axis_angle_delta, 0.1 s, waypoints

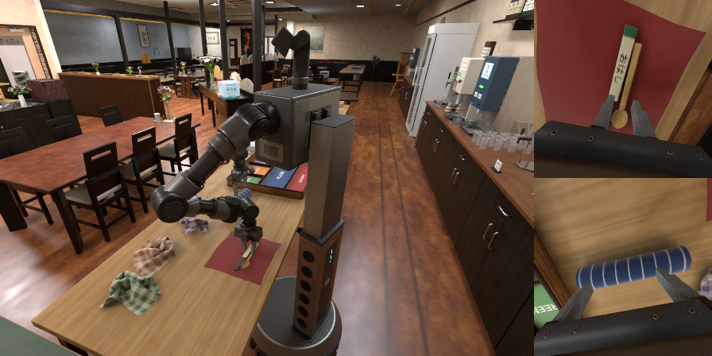R 394 17 118, 0 0 -100, -34 94 0, 110. L 76 283 45, 0 0 -100, -94 -34 0, 30. Base. Camera -557 909 841, 58 -68 -45, -76 -65 0

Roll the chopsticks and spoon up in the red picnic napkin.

right position: 0.1 0.0 0.0; rotation: 0.98 -0.07 -0.20 0.1
left position: -1.9 4.7 3.8; rotation: -0.79 -0.62 0.04 0.3; gripper: 3.6
base: 0.0 0.0 0.1
